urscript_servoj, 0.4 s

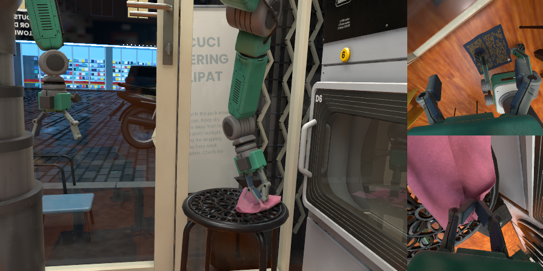R joints 78 17 22 57 -66 -47 65, 489 -437 488, -19 -37 -91, -42 -80 42, 3. L joints 110 -10 10 102 -36 -10 48, 441 172 630, 0 0 -100, 0 -100 0, 116. Torso joints 230. Base. Camera -419 -417 811, 97 17 -16, 18 -98 4
servoj([1.3552, 0.3043, 0.3812, 0.9946, -1.1582, -0.8272, 1.1261]) # right
rq_move(248) # right
servoj([1.9222, -0.1667, 0.1699, 1.7736, -0.6280, -0.1754, 0.8346]) # left
rq_move(0) # left
set_torso([0.230])
set_base([0.000, 0.000, 0.0000])

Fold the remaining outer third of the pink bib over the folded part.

servoj([1.3678, 0.1954, 0.2907, 1.0715, -1.3281, -0.8073, 1.1385]) # right
rq_move(255) # right
servoj([1.9202, -0.1676, 0.1694, 1.7719, -0.6278, -0.1751, 0.8351]) # left
set_torso([0.231])
set_base([0.000, 0.000, -0.0001])
